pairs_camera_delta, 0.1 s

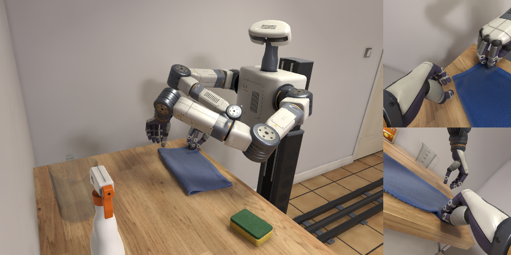R 4 78 1138, -51 85 13, -77 -38 -50, 0, tips 16 39 125, 22 51 126, 3 51 127, -13 47 122, -28 49 109. L -113 53 1053, -5 91 40, 38 39 -84, 20, tips 14 -29 124, 21 -65 125, 4 -64 125, -13 -64 121, -28 -67 110. Camera 521, 4 -93 -38

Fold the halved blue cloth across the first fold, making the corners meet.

R: position x=-1 y=+0 z=+2 rotation rx=+0.1 ry=+0.1 rz=+0.0 thumb thumb_x=+1 thumb_y=+20 thumb_z=-8 index index_x=-2 index_y=-13 index_z=-5 middle middle_x=+1 middle_y=-8 middle_z=-4 ring ring_x=+0 ring_y=+1 ring_z=+0 little little_x=+0 little_y=+0 little_z=+0 | L: position x=+10 y=-11 z=-16 rotation rx=-0.4 ry=+0.1 rz=-0.3 grip=-1 thumb thumb_x=+1 thumb_y=+0 thumb_z=+0 index index_x=+0 index_y=+0 index_z=+1 middle middle_x=+0 middle_y=+0 middle_z=+0 ring ring_x=+0 ring_y=+0 ring_z=+0 little little_x=+0 little_y=+0 little_z=+0
